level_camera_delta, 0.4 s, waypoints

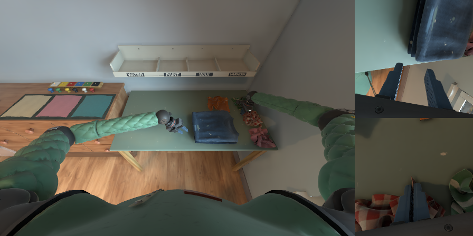R 593 839 697, 2 100 0, -1 0 100, 3. L 43 714 433, 64 77 0, 77 -64 0, 36. Base. Head 0 52. Camera 1621, 0 79 61, 100 0 0

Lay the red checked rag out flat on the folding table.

R506350499499500460499 L500500500 B500500500
